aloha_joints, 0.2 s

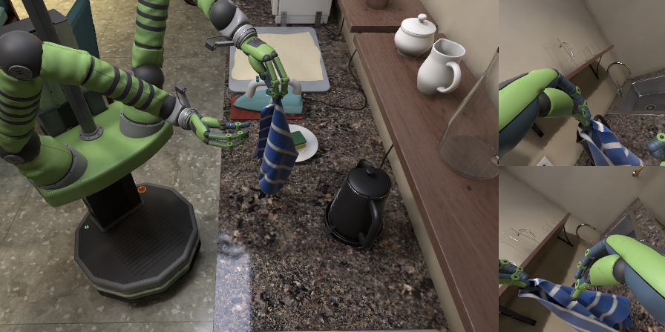R joints -47 38 5 116 48 -72 49, 592 203 319, 72 69 0, 69 -72 0, 21, tips 15 23 147, 23 59 144, 6 59 143. L joints -14 -6 -5 111 -70 11 51, 638 271 418, 57 -5 -82, -82 7 -57, 0, tips 13 -36 146, 22 -45 142, 6 -48 142. Torso joints 480. Camera 1096 -303 991, -45 47 -76, 72 70 1
[-0.242, -0.111, -0.090, 1.942, -1.218, 0.185, 0.893, 0.00, 0.013, -0.036, 0.146, 0.022, -0.045, 0.142, 0.006, -0.048, 0.142, -0.824, 0.664, 0.095, 2.023, 0.838, -1.255, 0.850, 0.18, 0.015, 0.023, 0.147, 0.023, 0.059, 0.144, 0.006, 0.059, 0.143, 0.480]

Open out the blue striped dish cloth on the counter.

[-0.241, -0.111, -0.090, 1.942, -1.219, 0.185, 0.894, 0.00, 0.017, -0.066, 0.141, 0.019, -0.031, 0.135, 0.006, -0.040, 0.139, -0.823, 0.675, 0.094, 2.007, 0.837, -1.250, 0.846, 0.18, 0.015, 0.023, 0.147, 0.023, 0.058, 0.144, 0.006, 0.059, 0.144, 0.480]
